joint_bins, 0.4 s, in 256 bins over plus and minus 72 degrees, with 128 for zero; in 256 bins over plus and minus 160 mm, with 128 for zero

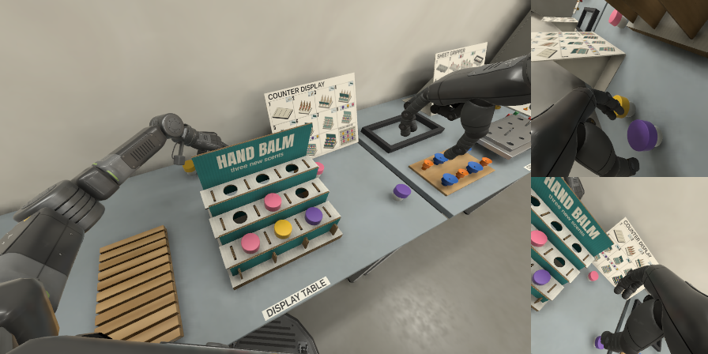R joints 100 69 -59 128 91 -91 23, 360 -251 1258, 13 -18 -98, 83 55 1, 57, tips 15 11 124, 24 82 125, 7 83 125, -10 40 66, -21 39 60. L joints 59 37 -57 64 85 -57 -65, 616 232 937, 28 9 -95, -31 95 0, 66, tips 15 -6 124, 24 -87 125, 6 -87 125, -10 -40 66, -21 -39 60. Torso joints 384. Base. Head 4 49. Camera 70 5 1473, 66 4 -75, 7 -100 0

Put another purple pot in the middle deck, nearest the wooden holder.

128 128 128 128 128 128 128 151 128 128 128 128 128 128 128 128 128 128 128 128 128 128 128 126 127 128 125 128 130 125 175 128 128 128 128 128 128 128 128 128 128 128 128 128 128 128 128 128 128 128 128 128
